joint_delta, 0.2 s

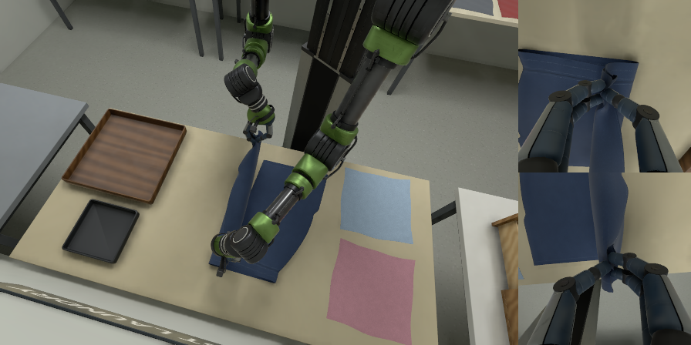R joints -37 -17 129 39 -97 101, 279 15 225, 14 9 -99, 54 -84 0, 0, tips 0 1 141, 12 13 144, -12 13 145. L joints 7 17 70 38 -71 108, 604 225 97, 1 0 -100, 54 -84 1, 0, tips 0 5 143, 12 -8 145, -12 -9 146. Torso joints 779. Base. Camera 672 403 1016, -34 -32 -88, -73 68 3

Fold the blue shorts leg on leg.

R504501498502498498500t500518488i500487495m500483492 L499503494500502500500t500477486i500519490m500520490 B474542500
